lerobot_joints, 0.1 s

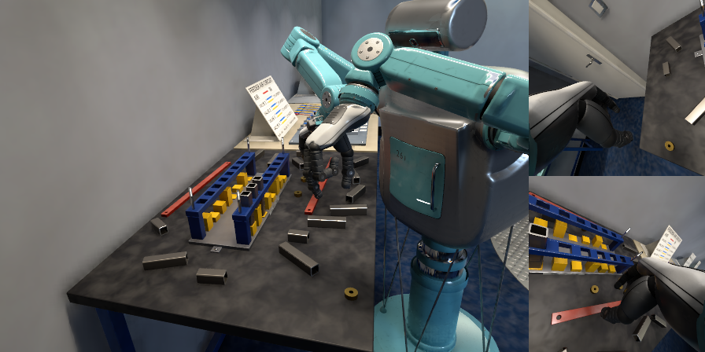R joints 140 18 -115 123 -67 100 -6, 382 -161 139, 0 -1 -100, 11 -99 0, 28, tips 15 17 124, 15 77 125, 6 43 74. L joints 120 43 -82 108 -108 101 -115, 539 213 247, -2 15 -99, -99 -13 0, 28, tips 15 -17 124, 15 -76 126, 6 -43 74. Torso joints 229. Base. Camera 818 674 502, -30 -87 -39, -93 36 -8
{"right_j1.pos": 139.6, "right_j2.pos": 18.5, "right_j3.pos": -115.4, "right_j4.pos": 123.3, "right_j5.pos": -67.0, "right_j6.pos": 100.0, "right_j7.pos": -6.1, "right_grip.pos": 29, "right_thumb_x.pos": 15.3, "right_thumb_y.pos": 16.9, "right_thumb_z.pos": 124.1, "right_index_x.pos": 15.1, "right_index_y.pos": 76.7, "right_index_z.pos": 125.2, "right_middle_x.pos": 6.5, "right_middle_y.pos": 43.5, "right_middle_z.pos": 74.2, "left_j1.pos": 120.3, "left_j2.pos": 42.5, "left_j3.pos": -81.6, "left_j4.pos": 108.1, "left_j5.pos": -108.4, "left_j6.pos": 101.0, "left_j7.pos": -115.2, "left_grip.pos": 29, "left_thumb_x.pos": 14.9, "left_thumb_y.pos": -17.2, "left_thumb_z.pos": 124.3, "left_index_x.pos": 15.5, "left_index_y.pos": -76.1, "left_index_z.pos": 125.6, "left_middle_x.pos": 6.2, "left_middle_y.pos": -43.5, "left_middle_z.pos": 73.8, "t1.pos": 228.7, "forward.pos": 0.0, "left.pos": 0.0, "turn_left.pos": 0.0}

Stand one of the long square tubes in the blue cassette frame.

{"right_j1.pos": 136.9, "right_j2.pos": 10.3, "right_j3.pos": -113.6, "right_j4.pos": 119.6, "right_j5.pos": -58.7, "right_j6.pos": 97.6, "right_j7.pos": 7.3, "right_grip.pos": 29, "right_thumb_x.pos": 15.5, "right_thumb_y.pos": 16.2, "right_thumb_z.pos": 124.3, "right_index_x.pos": 15.0, "right_index_y.pos": 76.7, "right_index_z.pos": 125.2, "right_middle_x.pos": 6.5, "right_middle_y.pos": 43.5, "right_middle_z.pos": 74.3, "left_j1.pos": 119.0, "left_j2.pos": 52.8, "left_j3.pos": -79.9, "left_j4.pos": 112.5, "left_j5.pos": -107.7, "left_j6.pos": 100.6, "left_j7.pos": -111.7, "left_grip.pos": 29, "left_thumb_x.pos": 15.1, "left_thumb_y.pos": -16.5, "left_thumb_z.pos": 124.3, "left_index_x.pos": 15.4, "left_index_y.pos": -76.6, "left_index_z.pos": 125.6, "left_middle_x.pos": 6.2, "left_middle_y.pos": -43.9, "left_middle_z.pos": 73.5, "t1.pos": 228.6, "forward.pos": 0.0, "left.pos": 0.0, "turn_left.pos": 0.0}
